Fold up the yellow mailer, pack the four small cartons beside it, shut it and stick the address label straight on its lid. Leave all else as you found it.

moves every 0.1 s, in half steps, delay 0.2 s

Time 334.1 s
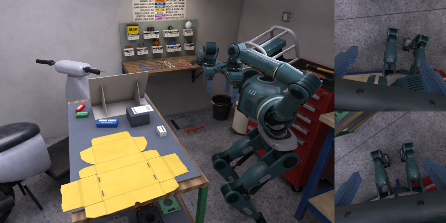C529 R557632556500600500495500600110e560611623 L576619501500600500495500600110e626582448

hold
B501501501
B502505503
B503509506
B505514510
B507518513
B509522516
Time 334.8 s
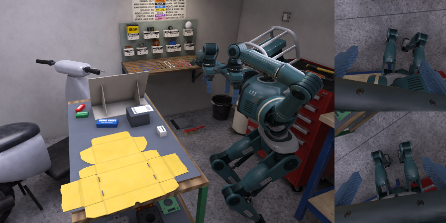C529 R556632551500600500493500600110e557611618 L576619496500600500493500600110e626582444

B511526518
B512529520
B512532522
B513534524
B513536525
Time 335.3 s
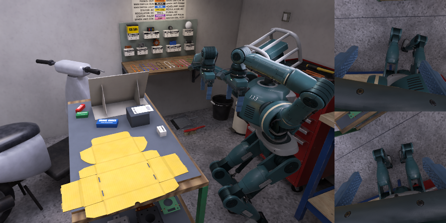C529 R552632529500600500486500599110e548611596 L575619476500600500486500599110e630582428

B514536525
B514537526
B514537526
B514536525
B514535524
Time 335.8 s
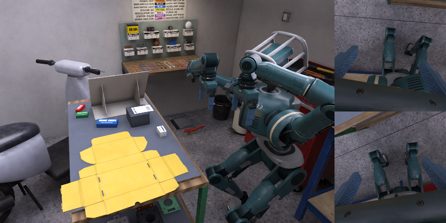C529 R549632499500600500476500597110e539611565 L577619449500600500476500597110e636582406

B513533523
B512531522
B511528520
B509525518
B508521515
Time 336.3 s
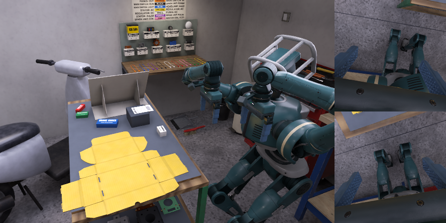C529 R548632472500600500468500595110e532611538 L581619425500600500468500595110e644582388

B507517512
B505513509
B503508506
hold
hold
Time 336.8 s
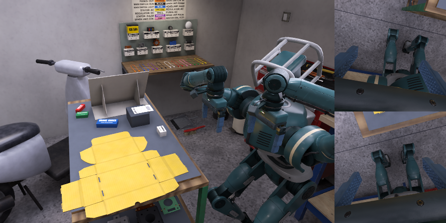C529 R549632459500600500464500593110e531611524 L584619413500600500464500593110e648582379

hold
hold
hold
hold
R489508498500508500474e501494508
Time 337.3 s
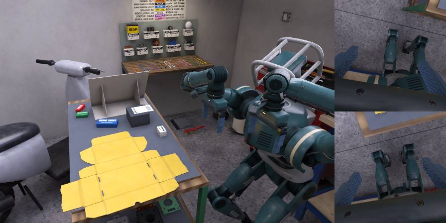C529 R549632460500600500464500593110e530611524 L584619414500600500464500593110e648582379

R476518494500516500500e504486516
R462526490500524500500e507480521
R453532487500530500500e509478520
R450534486500532500500e510476516
R451534488500532500500e510478509
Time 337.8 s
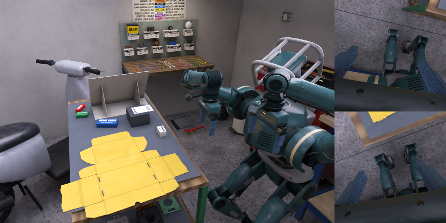C529 R542637458500600500481500598084e532607528 L584619414500600500464500593110e648582379

R451534488498534501500
R450534486498534501500
R448536487500532500500
R448534487500532500500
R449534489501532502500
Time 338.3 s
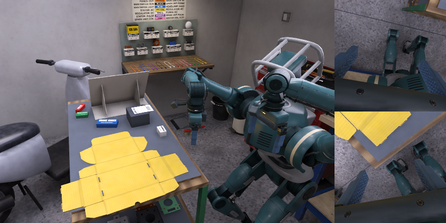C529 R528647454501600500512500599084e532607527 L584619414500600500464500593110e648582379

R449534489501532502500
R449534489498532501500
R451534488498532501500e498512484
R450534486501532502500
R448534487501532502500
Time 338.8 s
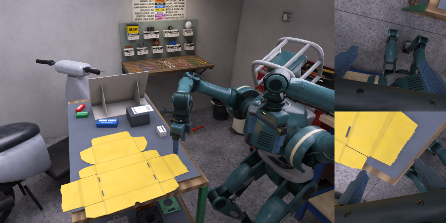C529 R514657451501600500542500591084e530611523 L584619414500600500464500593110e648583379

R448534487500532500500
R448534487498532501500
R448534487498534501500
R448532487500534500500
R450534486501532502500
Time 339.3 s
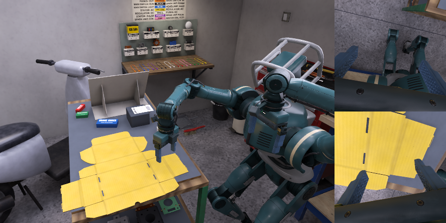C529 R499666447501600500569500573084e530617515 L584619414500600500464500593110e648583379

R450536486501532502500
R448534487500532500500
R451532488500530500500
R460526489499524503500
R474518492499518503500
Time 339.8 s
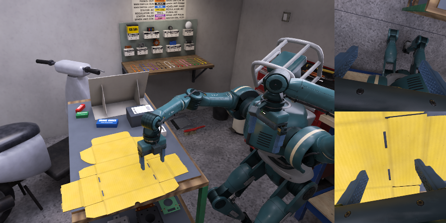C529 R485675443501600500587499548084e533626501 L584619414500600500464500593110e648583379

R488508496
hold
hold
hold
R498508501
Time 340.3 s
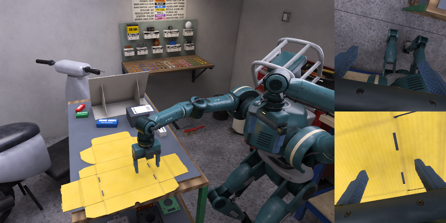C529 R482678442500600500591500541084e536630494 L584619414500600500464500593110e648583379

R500516500
R500520500
R500520500
R500520500
R500518500
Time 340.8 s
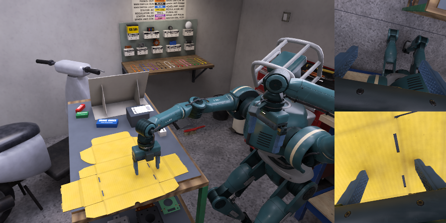C529 R482682442500600500591500541084e535631495 L584619414500600500464500593110e648583379

R500512500
hold
hold
R497508503500494500500
R496508508500488500500
R491508516503480501500
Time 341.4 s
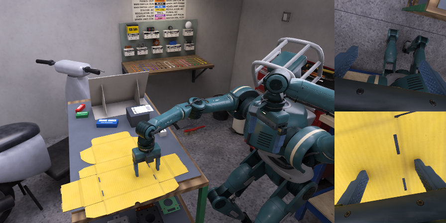C529 R482683442500600500591500542084e535632496 L584619414500600500464500593110e648583379

R487508522503474501500
R484508521500472500500
R482508521500472500500
R485508523501472502500
R487508524501474502500
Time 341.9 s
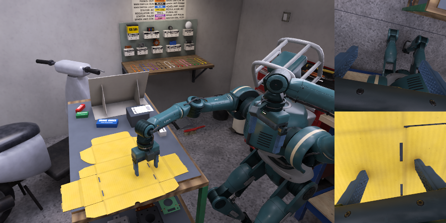C529 R480683446501600500580500560084e533632499 L584619414500600500464500593110e648583379

R488508526502474499500
R490508525500472500500
R494508525501472502500
R494508525501472502500
R496508523500472500500
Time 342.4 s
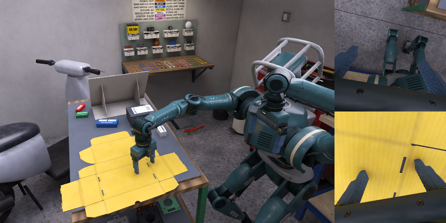C529 R478683451500600500562500578084e530630507 L584619413500600500464500593110e648583379

R497508520500472500500
R496508523500472500500
R497508522500472500500
R499508520501472502500
R502508518501472502500
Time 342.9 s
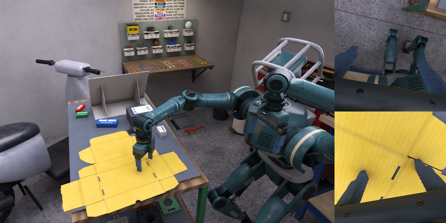C529 R478683456500600500540500592084e527630513 L584619414500600500464500593110e648583379

R501508521501474504500
R501508521502474506500
R502506518501472508500e494486536
R502506518502472510500
R502506518502474510500
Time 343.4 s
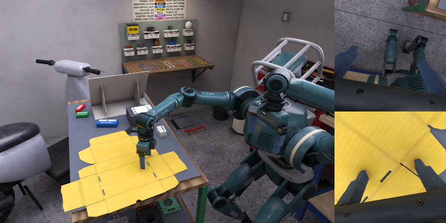C529 R479683460497600501516500599084e526627521 L584619414500600500464500593110e648582379

R504508516501474508500
R507508512499474509500
R507508514499474509500
R507508514499474509500
R508508516499474509500
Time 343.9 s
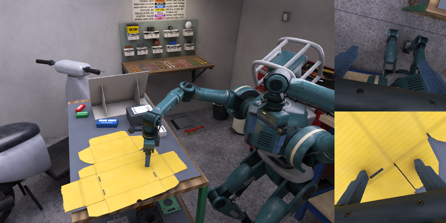C529 R481683464487599499492500600084e525625531 L584619413500600500464500593110e648582379

R509508514498474507500
R511508513498476507500
R515508512497476510500
R517508513495474510500
R521508511495476510500
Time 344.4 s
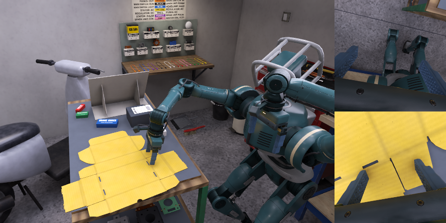C529 R483682466479598493468500595084e525624540 L584619414500600500464500593110e648582379

R523508511495478508500
R526508512495476510500
R530508513492480513500
R535508513491486516500
R536508512489492517500
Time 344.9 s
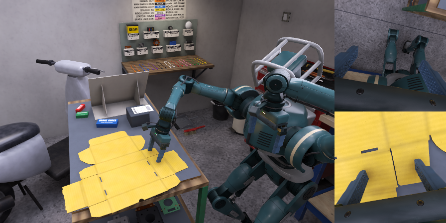C529 R488682469469593482448500585084e527624553 L584619414500600500464500593110e648582379

R527508509490496514500
R515508507495498508500
hold
hold
R504510501501500497500
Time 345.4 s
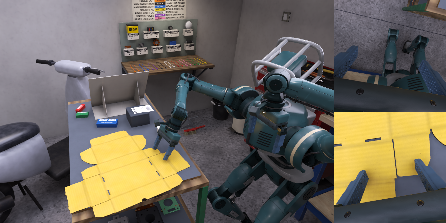C529 R494682471458586471444500583084e529625561 L584619414500600500464500593110e648582379

hold
hold
hold
L499500498
L498498494503498503500
L498496488508496505500
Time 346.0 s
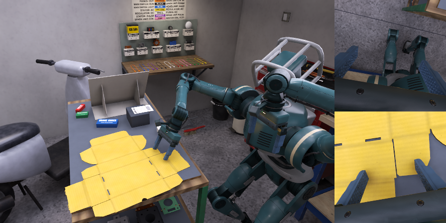C529 R494682471458586471444500583084e529625561 L584619413500600500464500593110e648582379

L497494480513494506500
L495492474515494507500e521520482
L495492468519492510500
L497492463522490513500e532536471
L496492455527488516500
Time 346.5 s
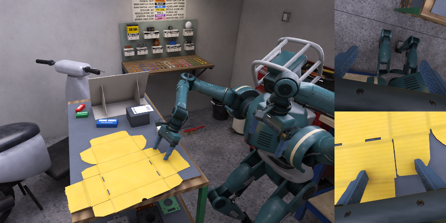C529 R494682471458586471444500583084e529625561 L583617408493599512459486590110e653588374

L494494449530488517500e535552466
L494498443532488518500
L495502440535488519500e535568466
L493508434537488521500
L491514433540488522500e526584467
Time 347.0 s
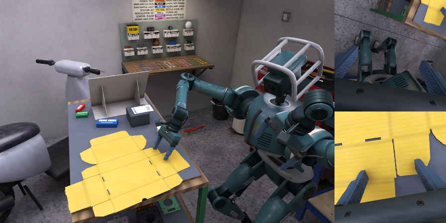C529 R494682471458586471444500583084e529625561 L582616393474588539455453576110e662604364

L489524434542488521500
L486530437544488522500e514600474
Re501496496 L480540439544490522500
L476548445544492520500
L468556452545494518500e490606489
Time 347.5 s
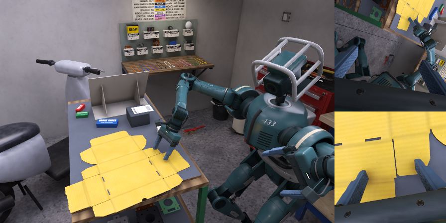C529 R494682471458586471444500583084e529625561 L579623375452558566462419544110e667631356

L459562464545494518500
L451566475543496519500e467610502
L436574476538492516500e456606507
L413578472528486513500e441596513
L392586473517480511500
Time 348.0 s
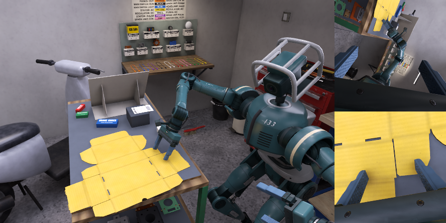C529 R494682471458586471444500583084e529624561 L566641365441518579477403505110e659660355

L376590486507480508500
L369586503501482504500
L366578523496486501500
L369568539492490501500
L376556551487492500500
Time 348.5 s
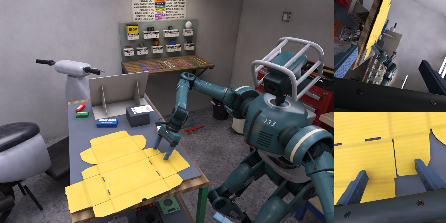C529 R494682471458586471444500583084e529624561 L533664364429508570484402494110e635678361

L386544561484496502500
L399532567482498502500
L411524564482498502500
L424518560482500502500
L436512553484500502500
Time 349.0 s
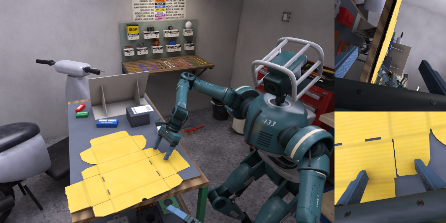C529 R494682471458586471444500583084e529624561 L502675382428516567486401508110e612681370

L451508546485500501500
L464504534488502502500
L475502524491500503500
L486502514
L496500506498500501500
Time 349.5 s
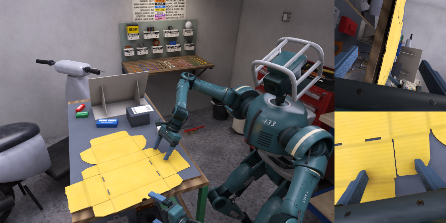C529 R494682471458586471444500583084e529624561 L489677394428523566488403521110e601679375

hold
hold
R503482501 L496502501500500500460
R503454503 L495504504500500500460
R496418508501500497500 L494504506500500500460
R492402520504500494500 L492506507500500500460
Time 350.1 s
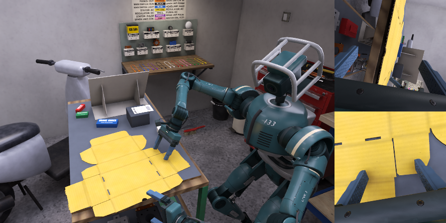C529 R494679472459587472444500583084e530622561 L488678395428523566489403521104e600679376

R485406540505500492500 L489506510500500500460
R475418560507500489500 L489506510500500500460
R468430577505500492500 L489506510500500500460
R466440587506500494500 L489508510499500498463
R463454592506500494500e523496539 L491508510
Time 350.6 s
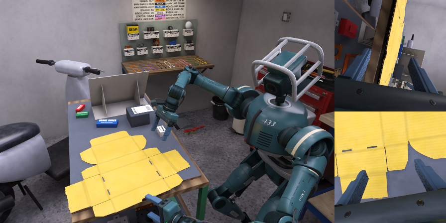C529 R490655483465590475443500582084e535616568 L486679397428523566489403521059e597679378

R460466595504500494500 L490508508500500500500
R459476598504502494500 L488506509
R461482597504502494500 L489504510
R468488577503500497500 L492504507
R479494552503500497500 L495504504
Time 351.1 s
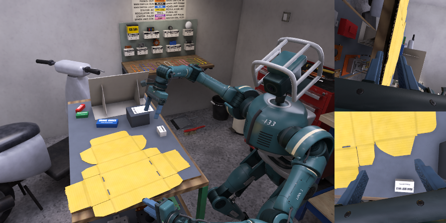C529 R480645509470593479444500583084e540617578 L483681400428523566488403522026e595679380

R488498526
R496500508
L500500500
hold
hold
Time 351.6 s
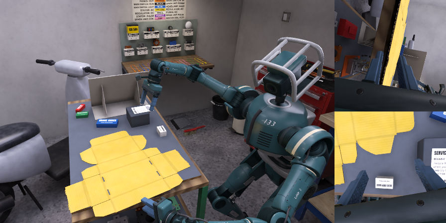C529 R476643519472594481444500583084e541618579 L482681401428523566488403522026e594678380

L497500503
L492500507
L489500510
L486500514
L484498514
L484498514
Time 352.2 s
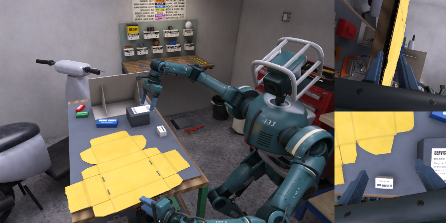C529 R476643519472594481444500583084e541618579 L480682403428523566488403522026e592678382

L486496514
L488494513
L488494513
L486494514
L489494510
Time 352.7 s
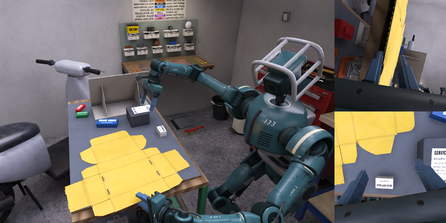C529 R476643519472594481444500583084e541618579 L476680406428523566488403522026e588676385

L492496507500500500474
L497498503497500497500
L500500500492500496500
L499500498490500495500
L500502500490500495500
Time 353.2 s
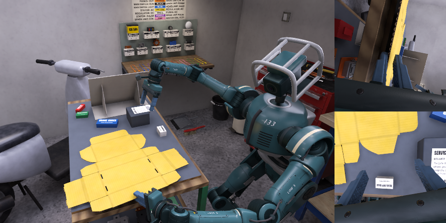C529 R476643519472594481444500583084e541618579 L474679408429526565487404524005e587674385

L502504499490500495500
L501502497490500495500
hold
L499502498497500497500
hold
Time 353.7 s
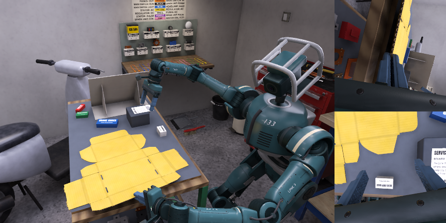C529 R476643519472594481444500583084e541618579 L474679408430533563484406530003e586672384

hold
L501496502492500496500
L499490504487500494500
L505488507484494491500
L512490510483486489500
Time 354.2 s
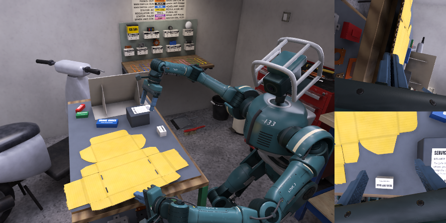C529 R476643518472594481444500583084e541618579 L474678408430536562482408534003e586670384

L519494510484480491500
L521498511486478490500
L520500514488476491500
L521498516490476491500
L523498515492476490500
